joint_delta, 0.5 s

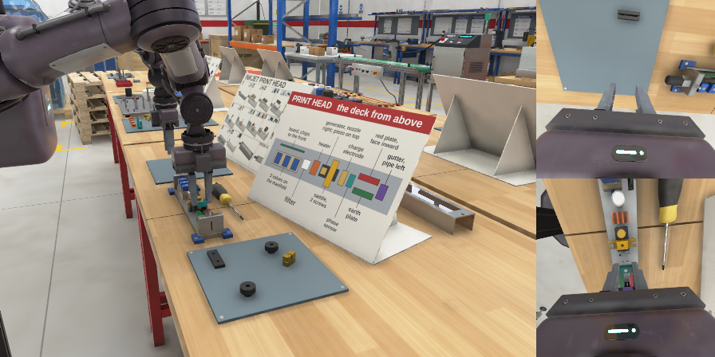R joints 112 30 -118 113 -67 10 -99, 423 -104 958, 0 0 -100, 100 0 0, 21. L joints 126 53 -131 121 -70 12 -28, 414 246 986, 0 0 -100, 0 -100 0, 36. Torso joints 756. Base. Camera 230 -995 1329, 35 87 -34, 93 -37 0

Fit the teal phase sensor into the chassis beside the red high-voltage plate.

R471495504489500478490479 L501501500501499501500500 B500500500
